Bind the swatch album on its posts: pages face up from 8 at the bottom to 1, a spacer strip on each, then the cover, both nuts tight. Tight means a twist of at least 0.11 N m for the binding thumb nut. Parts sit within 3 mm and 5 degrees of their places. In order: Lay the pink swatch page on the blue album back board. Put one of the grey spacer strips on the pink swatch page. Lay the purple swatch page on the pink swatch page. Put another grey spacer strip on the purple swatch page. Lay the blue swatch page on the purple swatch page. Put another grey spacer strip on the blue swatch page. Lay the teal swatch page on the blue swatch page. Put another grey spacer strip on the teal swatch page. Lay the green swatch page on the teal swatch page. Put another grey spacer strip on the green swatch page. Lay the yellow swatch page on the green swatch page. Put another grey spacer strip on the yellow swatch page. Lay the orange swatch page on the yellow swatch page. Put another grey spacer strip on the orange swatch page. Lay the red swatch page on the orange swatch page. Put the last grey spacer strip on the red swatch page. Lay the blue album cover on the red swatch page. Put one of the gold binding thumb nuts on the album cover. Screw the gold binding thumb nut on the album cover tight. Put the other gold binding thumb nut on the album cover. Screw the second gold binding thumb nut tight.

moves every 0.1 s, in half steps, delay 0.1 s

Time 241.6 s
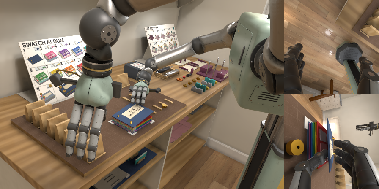C526 R517636506489518402490402483011t500485645i523514646m500514647r477514647e593578588 L484586373500600500516500599126t500576645i523426647m500426647r477426647e551483349

hold
Rt500498500i500501500m500501500r500501500
R500500498i500502500m500502500r500502500
hold
R500500498504500499500i500501500
R501500496513498497500
R501498496525498498500
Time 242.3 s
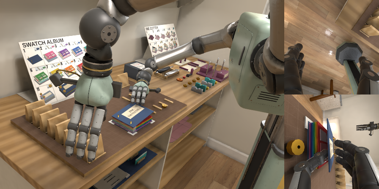C526 R516636506489520403489402481014t500484645i523515647m500516647r477516647e593578588 L484586373500600500516500599126t500576645i523426647m500426647r477426647e551483349

R501496496536496497500
R503496497541496494500
R504494499543496494500
R507494504542496496500
